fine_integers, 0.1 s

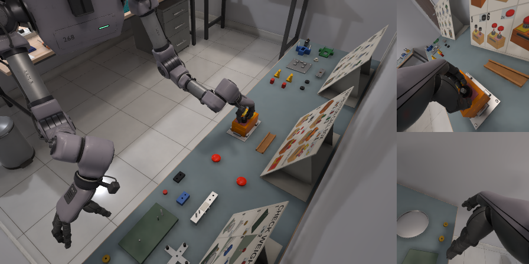R 562 -289 1039, 11 -1 -99, 4 -100 2, 96, tips 15 -12 123, 26 105 124, 5 106 125, -16 106 122, -40 102 103. L 426 449 888, 2 -2 -100, -2 -100 2, 34, tips 15 -23 124, 23 -72 125, 5 -71 126, -11 -40 66, -27 -38 60. Base. Camera 988 -228 1720, -55 41 -73, 62 79 -2
56184,-28915,103868,31200,718,1749,9600,1500,-1204,12306,2592,10542,12444,500,10633,12532,-1610,10617,12174,-3972,10201,10319,42594,44866,88824,31201,-282,276,3404,1476,-2258,12415,2271,-7177,12536,500,-7145,12572,-1131,-4018,6603,-2707,-3776,5972,0,0,0

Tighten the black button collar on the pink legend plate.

56207,-28885,103875,31214,719,1742,9600,1499,-1201,12307,2592,10539,12445,500,10631,12533,-1610,10615,12175,-3972,10200,10320,42644,44988,88790,30379,7468,148,2498,1477,-2670,12414,2271,-6681,12536,500,-6517,12515,-1135,-4028,6590,-2721,-3769,5941,2,1,0
